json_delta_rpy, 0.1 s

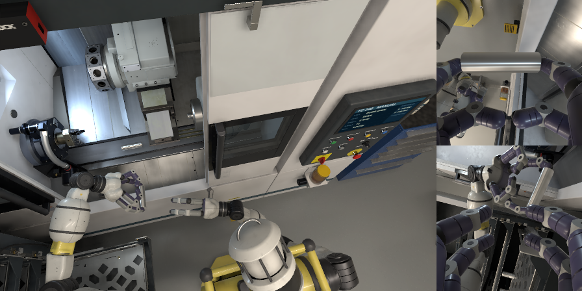R 522 303 999, 28 95 10, 26 3 -97, 58, tips 29 -42 235, 29 41 234, -29 42 235, -29 -42 234. L 657 472 966, -8 -65 -75, 99 2 -12, 129, tips 31 64 244, 29 -91 237, -29 -18 173, -29 18 174. Camera 125 208 2374, 45 -15 -88, -25 -97 3

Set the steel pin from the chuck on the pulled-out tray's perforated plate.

{"right": {"position": {"x": 5.6, "y": 7.8, "z": -7.9}, "rotation": {"roll": 0.8, "pitch": 2.7, "yaw": -0.2}}, "left": {"position": {"x": -10.3, "y": -9.6, "z": 5.1}, "rotation": {"roll": -1.7, "pitch": -1.3, "yaw": -3.5}, "grip": 0.57}}
